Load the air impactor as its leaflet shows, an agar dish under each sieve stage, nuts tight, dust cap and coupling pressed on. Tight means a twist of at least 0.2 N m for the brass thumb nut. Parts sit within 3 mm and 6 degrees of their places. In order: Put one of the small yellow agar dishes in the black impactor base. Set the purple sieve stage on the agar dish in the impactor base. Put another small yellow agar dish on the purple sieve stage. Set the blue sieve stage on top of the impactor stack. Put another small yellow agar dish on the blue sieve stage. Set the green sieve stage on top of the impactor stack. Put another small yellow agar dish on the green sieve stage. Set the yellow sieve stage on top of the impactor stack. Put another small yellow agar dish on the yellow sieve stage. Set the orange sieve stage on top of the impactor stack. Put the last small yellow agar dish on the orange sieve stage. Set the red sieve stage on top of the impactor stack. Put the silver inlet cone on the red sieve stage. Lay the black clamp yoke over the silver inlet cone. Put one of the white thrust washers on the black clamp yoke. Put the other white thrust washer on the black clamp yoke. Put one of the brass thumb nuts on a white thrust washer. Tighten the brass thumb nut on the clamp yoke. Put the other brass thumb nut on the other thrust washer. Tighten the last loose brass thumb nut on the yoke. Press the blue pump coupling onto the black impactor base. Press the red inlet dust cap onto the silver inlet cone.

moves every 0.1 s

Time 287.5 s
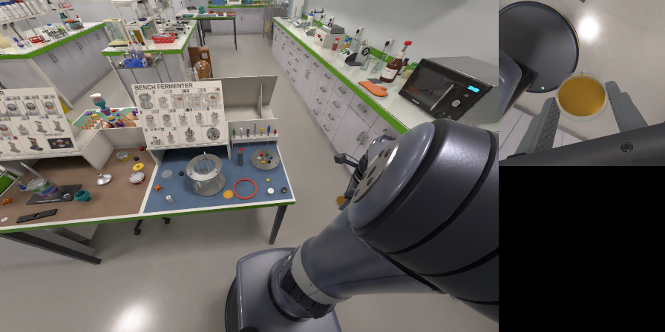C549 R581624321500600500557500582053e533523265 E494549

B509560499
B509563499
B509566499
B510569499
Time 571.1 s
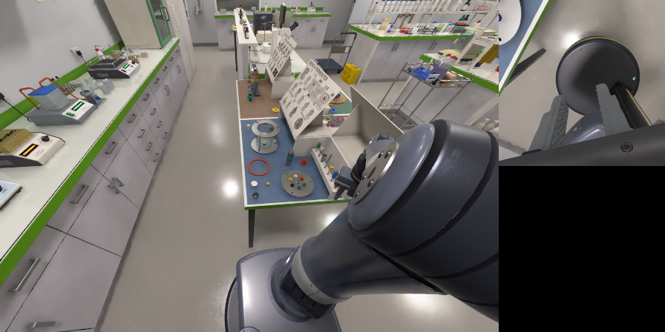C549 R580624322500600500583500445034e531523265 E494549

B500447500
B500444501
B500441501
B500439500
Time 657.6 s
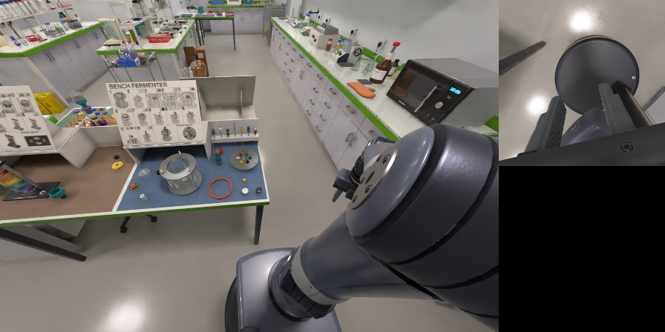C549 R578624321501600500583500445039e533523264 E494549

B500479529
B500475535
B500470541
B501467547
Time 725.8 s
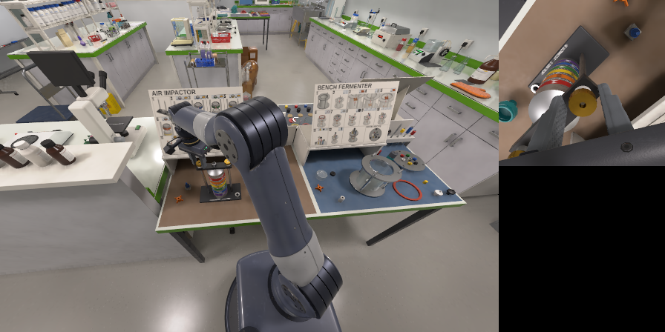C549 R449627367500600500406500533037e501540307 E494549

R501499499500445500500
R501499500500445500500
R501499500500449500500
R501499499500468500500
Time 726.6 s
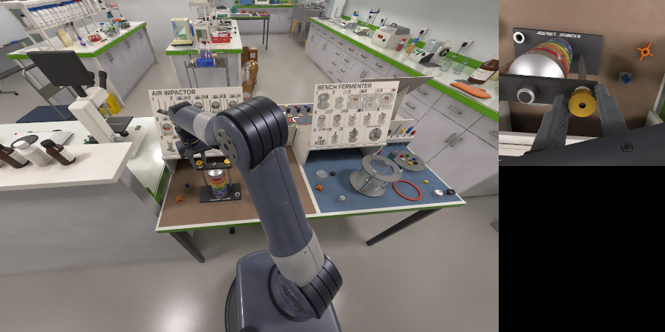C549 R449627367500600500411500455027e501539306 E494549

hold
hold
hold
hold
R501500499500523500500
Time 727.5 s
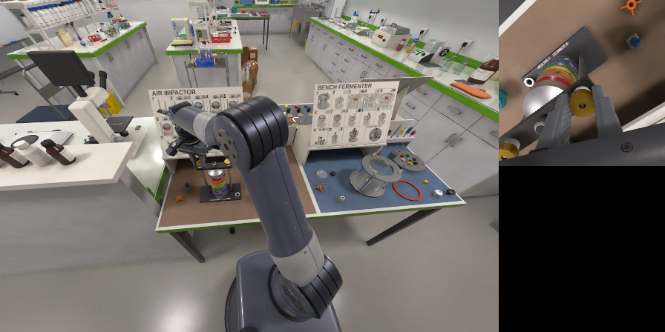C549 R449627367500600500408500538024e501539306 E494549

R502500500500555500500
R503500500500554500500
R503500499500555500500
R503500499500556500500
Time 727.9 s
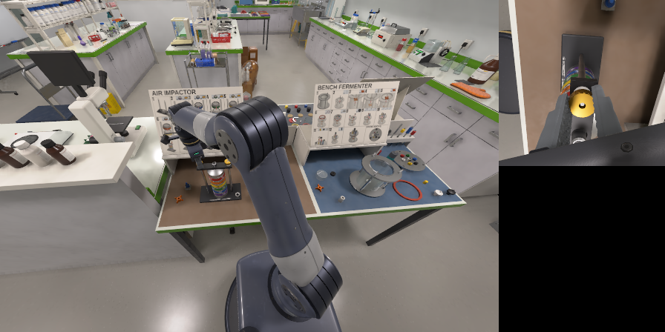C549 R449627367500600500456499590024e501539306 E494549

R503500499500555500500
R503500499500555500500
R504500499500555500500
R504500498499555500500
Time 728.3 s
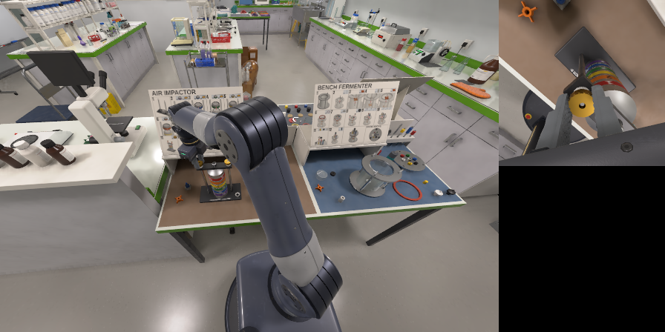C549 R449627367500600501546500589024e501539306 E494549

R504500498499555500500
R504500498499555500500
R503500498500555500500
R503500498500555500500
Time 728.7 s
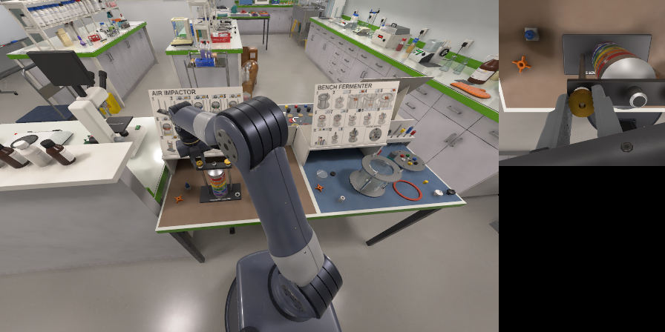C549 R449627367500600501593500537024e501539306 E494549

R503500498499556500500
R502500498499556500500
R502500497499555500500
R502500497500555500500
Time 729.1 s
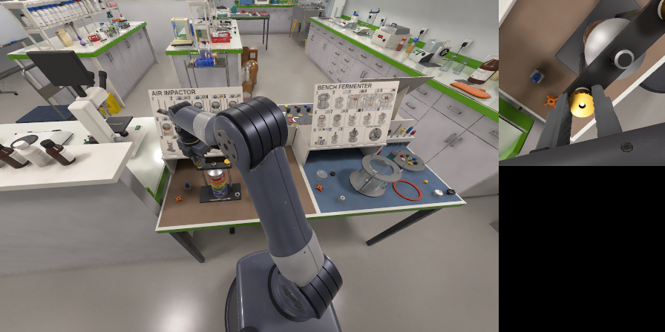C549 R449627367500600500585500447024e501540306 E494549

R501500497500555500500
R501500498500554500500
R501500498500555501500
R501500498500555501500
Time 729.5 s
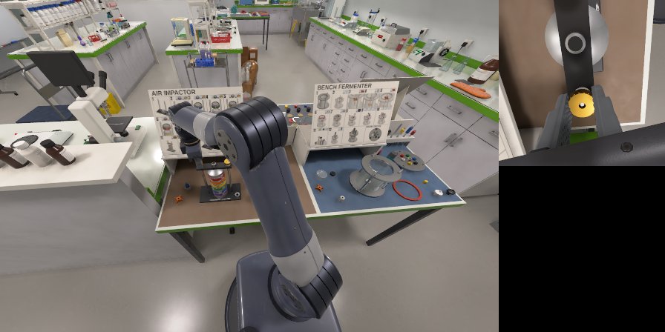C549 R449628367500600500519500402024e501540307 E494549

R501501499500554500500
R501501499500555500500
R501500499500551500514
R501500499500532500513
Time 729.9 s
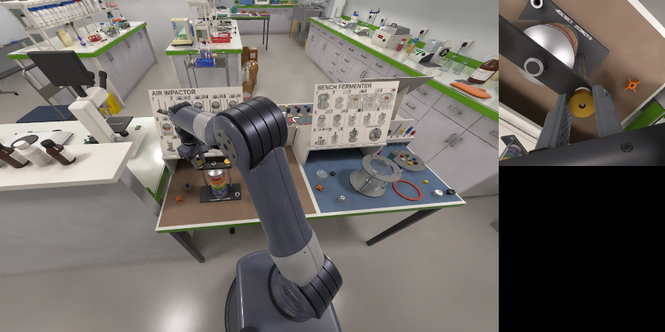C549 R449628367500600500446500416030e501540307 E494549

R501500499500512500500
hold
hold
hold
R501500500500477501500
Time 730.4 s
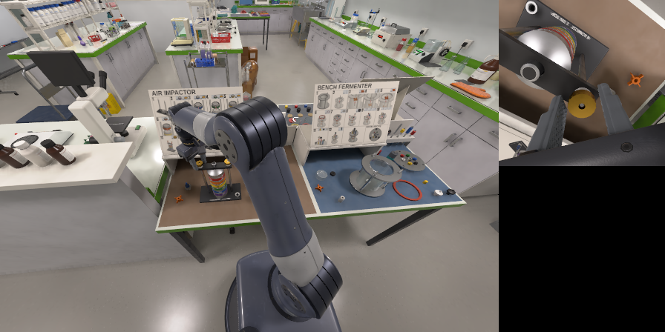C549 R449628367501600500442500418037e501540307 E494549

R501500499500454501500
R502499499500446500500
R502498499500445500500
R501498500500445500500
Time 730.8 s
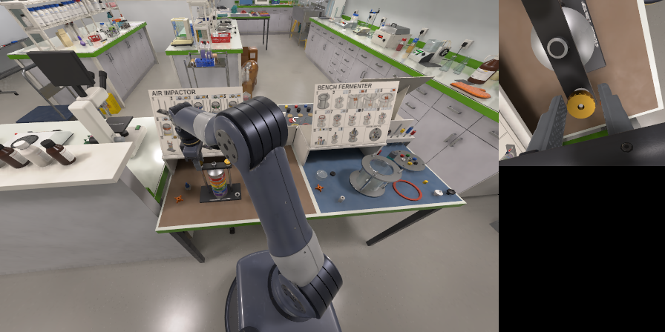C549 R449628367500600500513500401037e501540307 E494549

R501499500500445500500
R501499499500445500500
R502499499500445500500
R502499499500445500500
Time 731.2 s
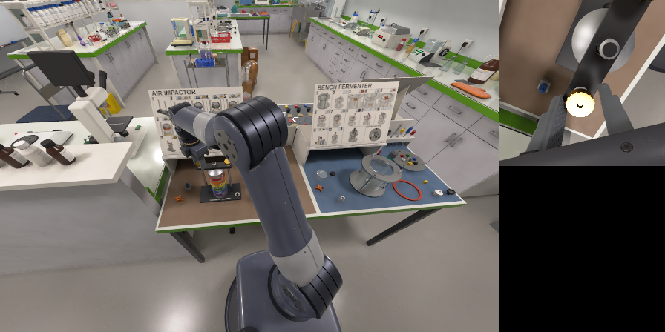C549 R449628367500600500582500443037e501539306 E494549

R501499499500445500500
R501499499500445500500
R501499499500445500500
R501499500500445500500
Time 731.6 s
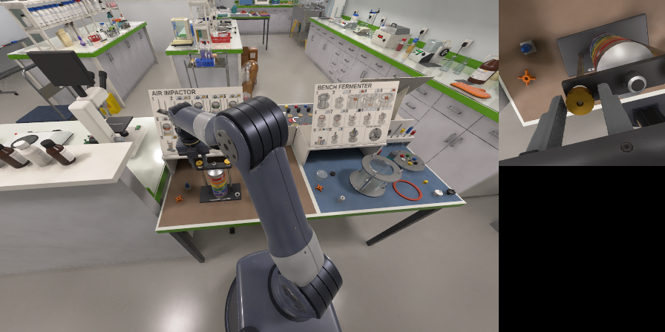C549 R449628367500600500598500521037e501539306 E494549

R501499500500445500500
R501500499500445500500
R501500499500445500500
R501499499500445500500
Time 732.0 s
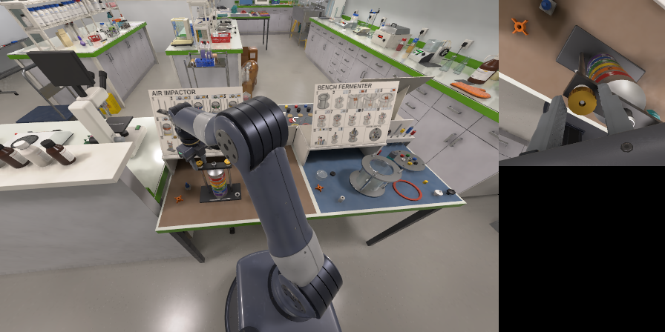C549 R449628367500600500550500586037e501539306 E494549

R502499500500445500500
R502499500500446500500
R501499499500446500500
R501499499500444500500
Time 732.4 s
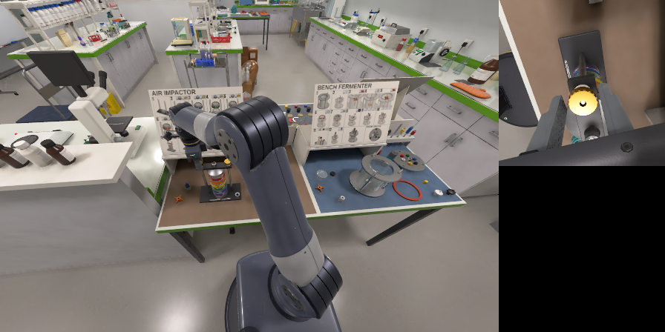C549 R449628367500600500471500596037e501539306 E494549

R501499499500444500500
R501499500500446500500
R501500499500445500500
R502500499500444500500
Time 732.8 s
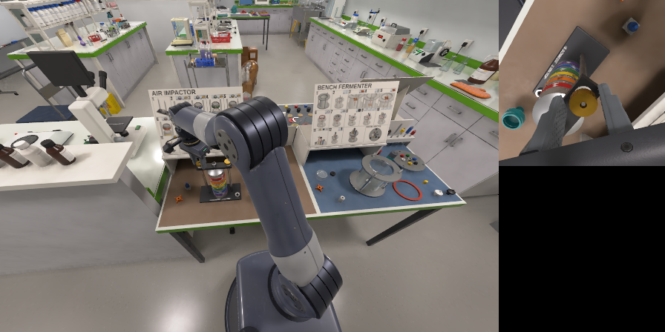C549 R449628367500600500410500543037e501539307 E494549

R502499500500444500500
R501498500500445500500
R501499500500449500500
R501499499500468500500
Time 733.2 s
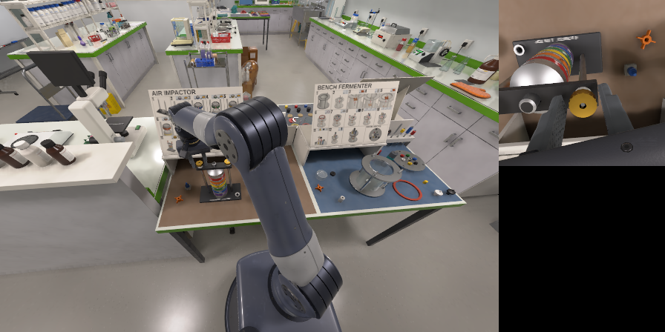C549 R449628367500600500407500464037e501540307 E494549

hold
hold
R502499500500500501480
hold
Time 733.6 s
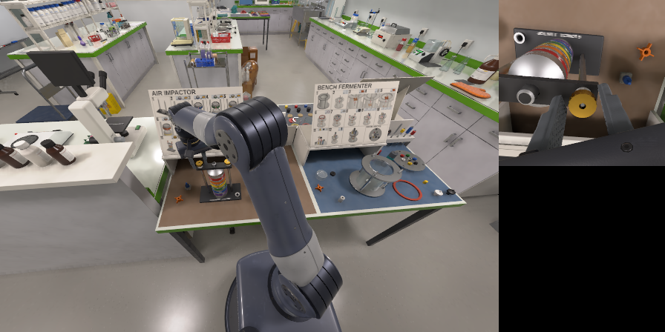C549 R449628367500600500411500455036e501539307 E494549

hold
hold
hold
hold
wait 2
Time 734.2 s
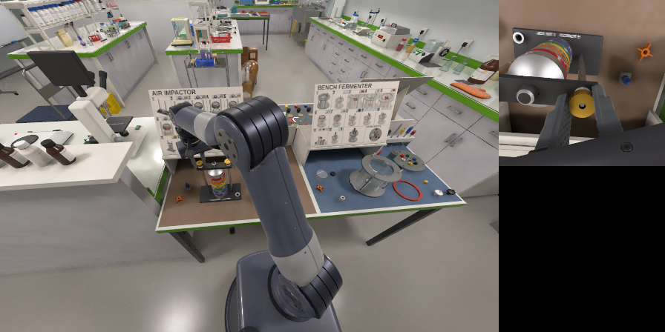C549 R449628367500600500411500455025e501539307 E494549

R502500500500523500500
R502500500500545500500
R502500500500553500500
R502500500500554500500
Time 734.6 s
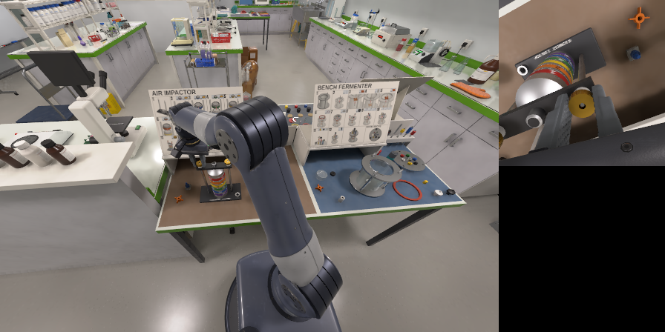C549 R449628367500600500401500515025e501539307 E494549

R503500500500554500500
R503500500500554500500
R503500500500555499500
R504500500500555499500
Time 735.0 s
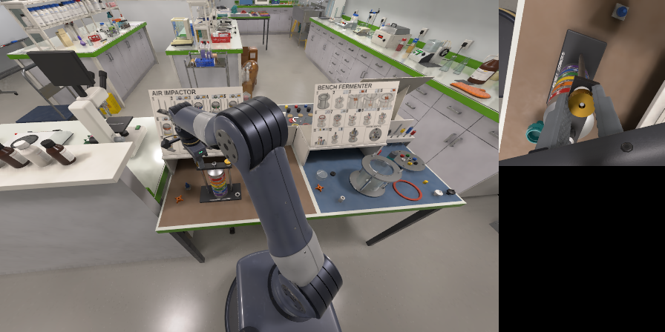C549 R449628367500600500442500582025e501539306 E494549

R503500499500554500500
R503500498500555500500
R503500498500554500500
R503500498500555500500
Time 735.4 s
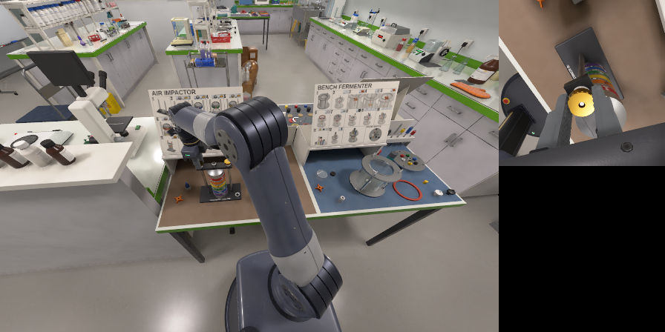C549 R449628367500600500509500600024e501539306 E494549

R502500499500554500500
R502500499500554500500
R502500499500554500500
R502500499500554500500
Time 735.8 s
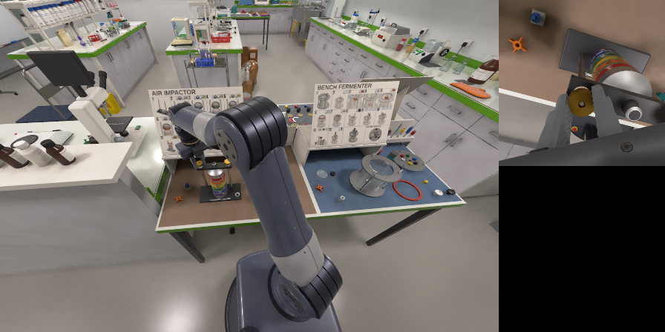C549 R449628367500600500584500554024e501540307 E494549

R502500499500555500500
R502500498500554500500
R502500498500554500500
R502500498500551500500
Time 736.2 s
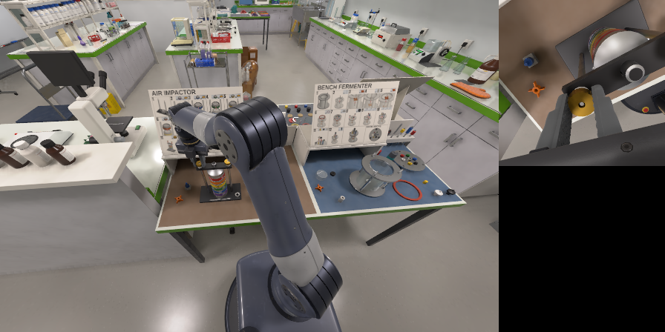C549 R449628367500600500598500478024e501540307 E494549

R502500498500532500500
hold
R502500498500503500500
hold
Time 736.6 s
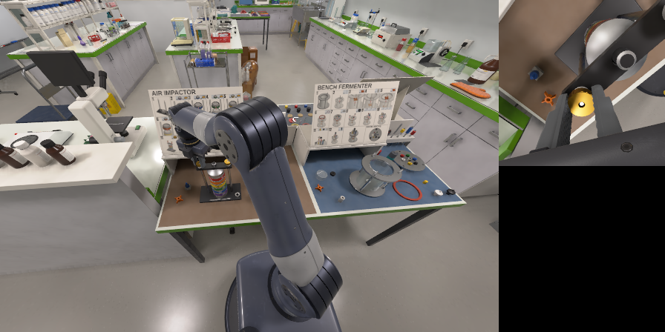C549 R449628367500600500592500460024e501540306 E494549

R502500498500504500500
R502500498500517500500
R502500498500528500500
R502500498500521500500
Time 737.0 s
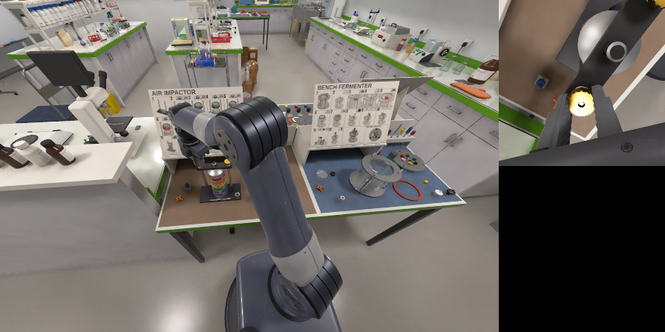C549 R449628367500600500579500439024e501539306 E494549

R503500498500510500500
hold
hold
R503500499499508499500
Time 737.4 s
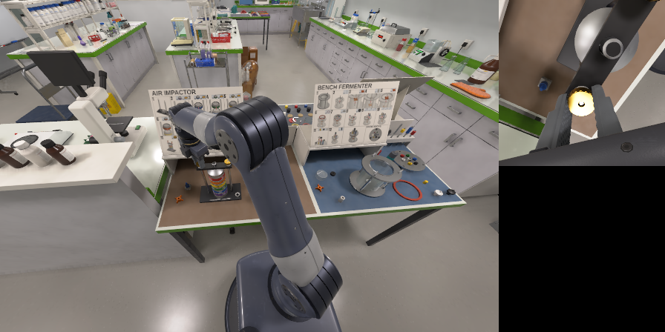C549 R449628367500600501577501436025e501539306 E494549

R503500499499514499500
R503500499500511500500
R502500498500505500515
R502500498500502500514
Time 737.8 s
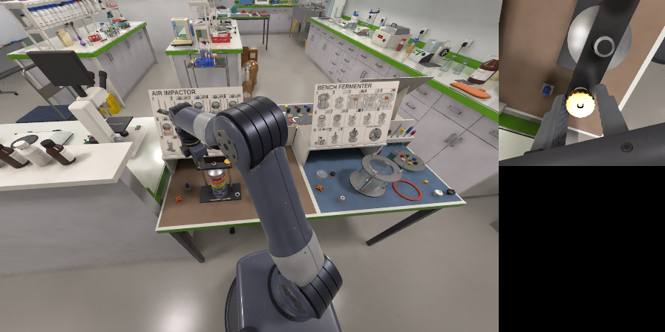C549 R449628367500600500569500427036e501539307 E494549

hold
hold
hold
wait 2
R501489500501496499500
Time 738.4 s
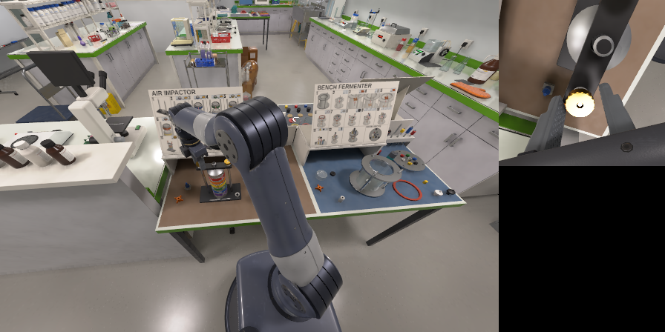C549 R449628367500600500569500428039e501539306 E494549

R499480501502491498500
R490478503504487497500
R480482506505485496497
R472490508506484496507
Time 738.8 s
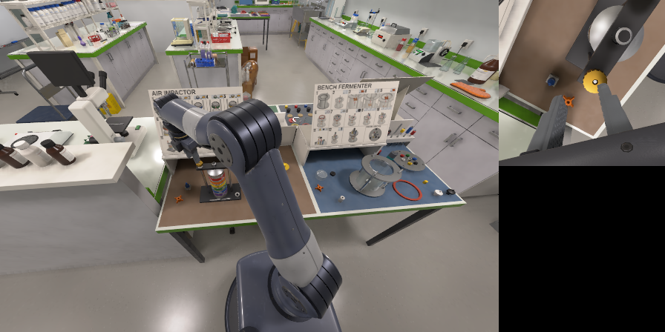C549 R443619369505600507582500443036e498540306 E494549

R468498510506483497500
R466505511506483498500
R466511511506483498500
R470517510506483498500
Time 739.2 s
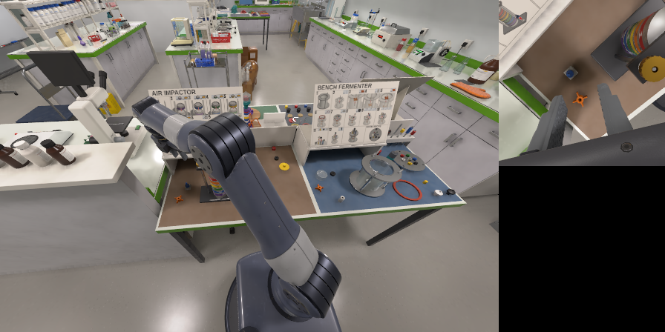C549 R428623374506598517594501466036e489548309 E494549

R475523508506484498500
R482528506507484499500
R487532504507483500500
R493536502507483501500
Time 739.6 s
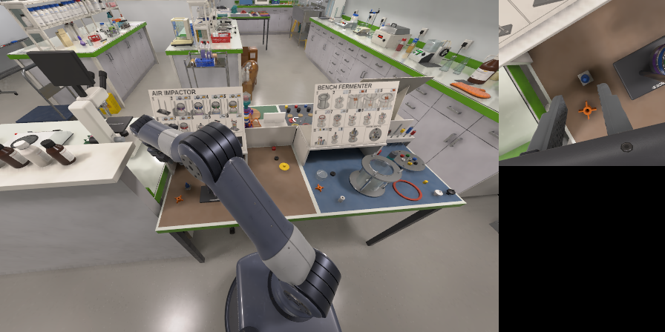C549 R420636377502596527599501490036e482554310 E494549

R497540501507483501500
R499542500507483501500
R500543500507483500500
R500542500506484500500
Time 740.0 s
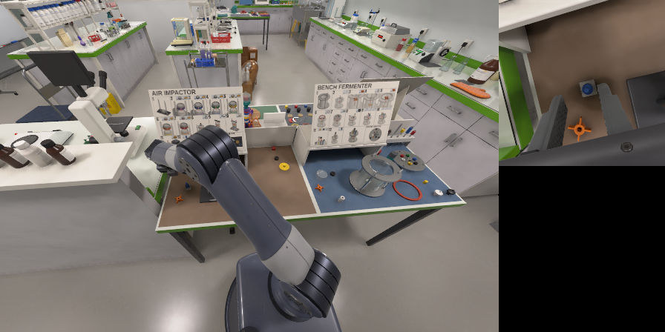C549 R419655377494593536599501516036e480556310 E494549

R499539501506486501500
R500530502505488501500
R501519500503492500500
R501509499502496500500
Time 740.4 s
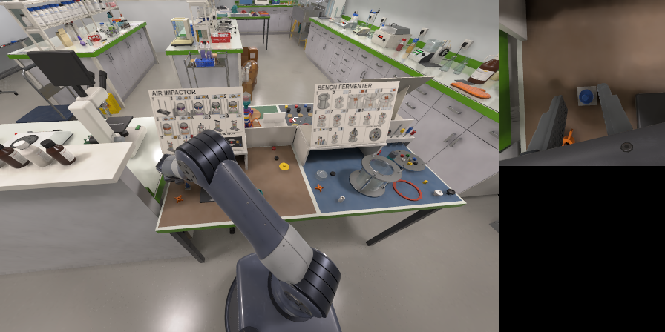C549 R419667377487591540595500531036e478560313 E494549

hold
hold
hold
R501507500
R501516499
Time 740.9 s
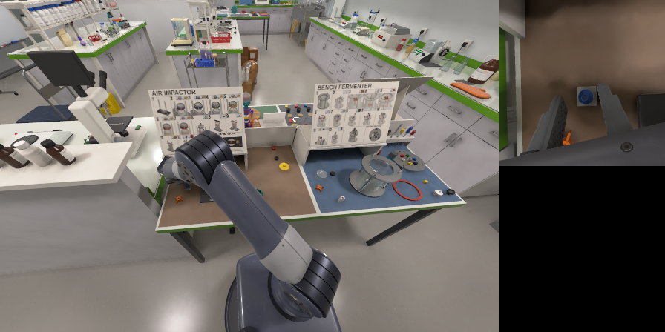C549 R419670377487591541595499531036e477561313 E494549

R501519499
R501518499
R501517500500500501500
R502515500
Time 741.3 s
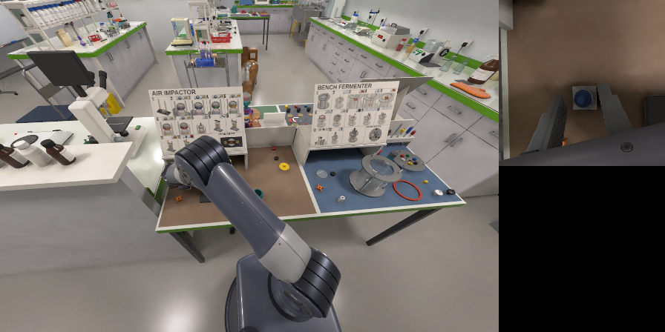C549 R419678377487591540595500531036e475566315 E494549

R502508500
hold
hold
R501499500500500500474
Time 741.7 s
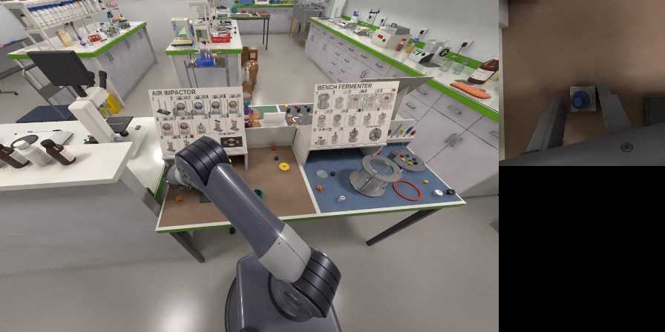C549 R419679378487590540595500531036e474567316 E494549

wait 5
R501499499500500500492
hold
hold
hold
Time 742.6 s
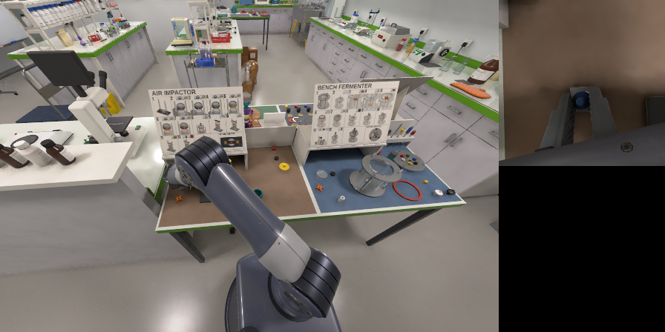C549 R419679378487591540595500531018e474567316 E494549

hold
R501487499
R501475498
R501472498
R501478500
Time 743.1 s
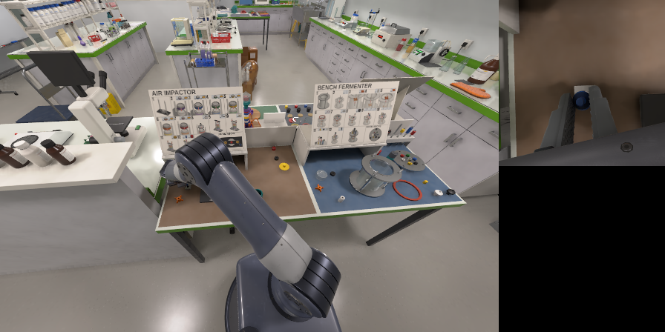C549 R419672377487591540595500531018e477562314 E494549

R500487501
R500495500
hold
hold
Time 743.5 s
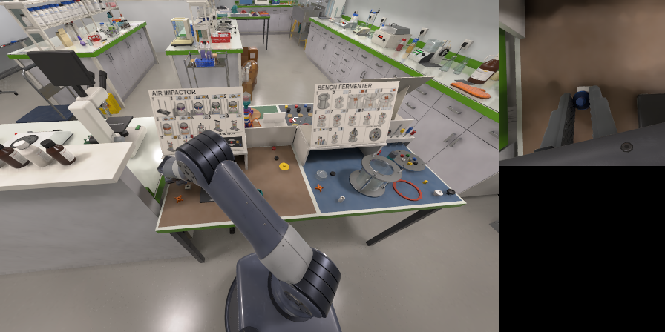C549 R419668377487591540595500531018e478561313 E494549

R502485500500499500500
R502470500500498500500
R501456499500496500500
R501449499500495500500
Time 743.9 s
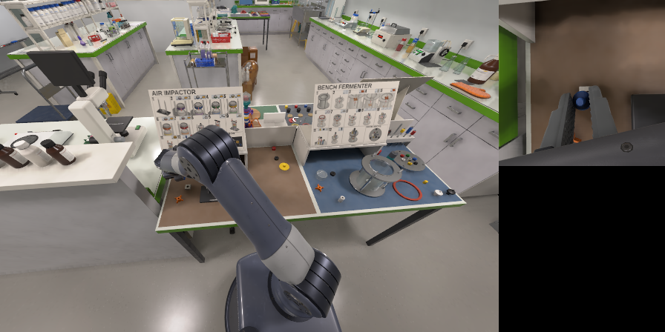C549 R419657377485591540594500534018e481555310 E494549

R503445500500495500500
R507445502500495500500
R517451504500495500500
R529456508500494500500
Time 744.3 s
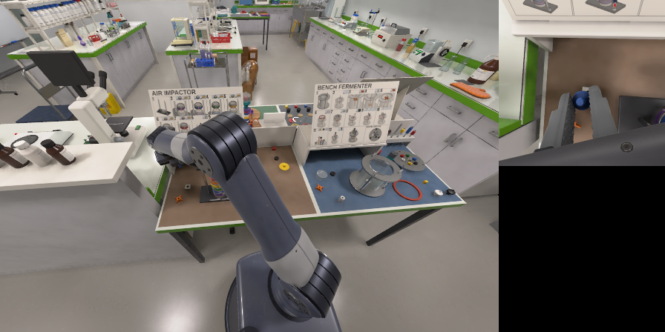C549 R422634378482590539591500541018e491545306 E494549

R539466510500494500500
R546474510500494500500
R551480506500495500500
R554481501500495500500
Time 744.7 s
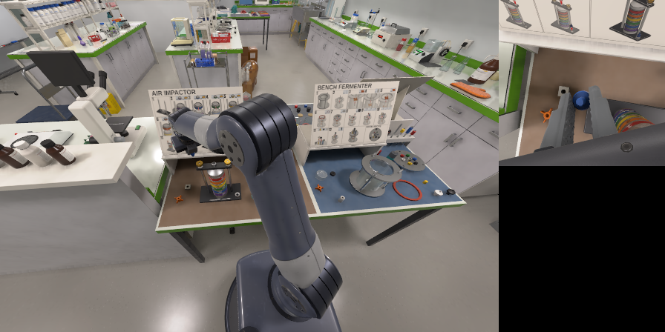C549 R441622382478590537587501549018e505535302 E494549

R554483493500495499500
R553483487500495499500
R551484480500495499500
R550486475499496500500
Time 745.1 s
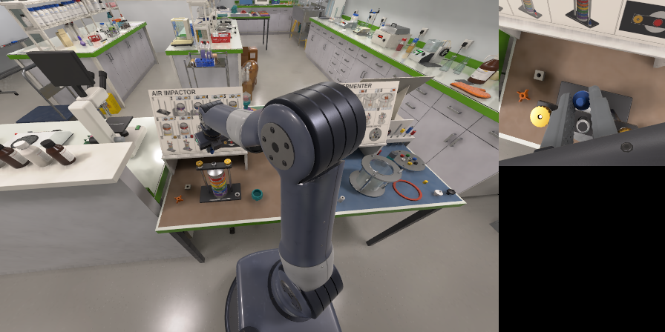C549 R464615377476590536583500556018e520528291 E494549

R547491473499496500500
R544499474500495499500
R536517478500494499500
R526536484500493500500
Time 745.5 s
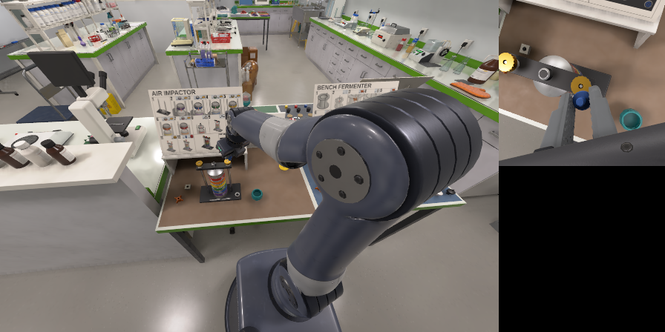C549 R482616367473590533578500562018e529524279 E494549

R513549491500494500500
R504554496499495500500
R501555499500495500500
R501555500500495500500
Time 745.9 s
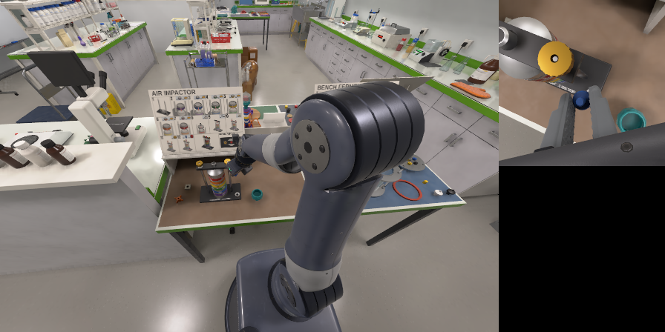C549 R485638364470591530572501569018e526526290 E494549

R500554501500495500500
R499554501500496500500
R501546499501497500500
R502538498501497500500
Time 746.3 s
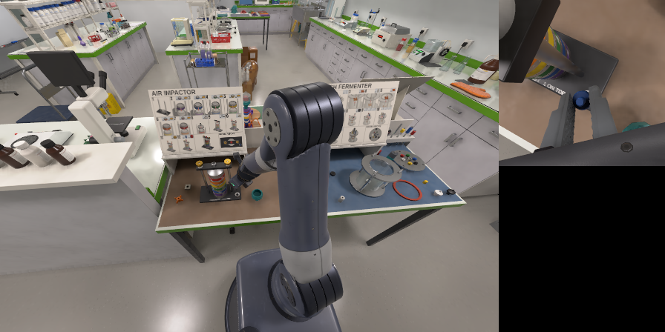C549 R485661364469591529568500573018e519535308 E494549

R502528499
R501521500
R501511499500500500500
hold
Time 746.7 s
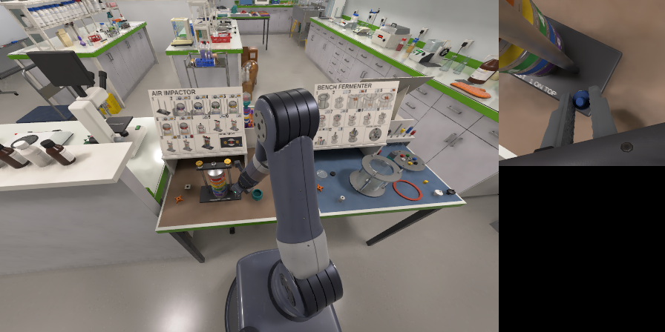C549 R485671364468591528567500574018e516540316 E494549

R500499499
hold
hold
R499503498
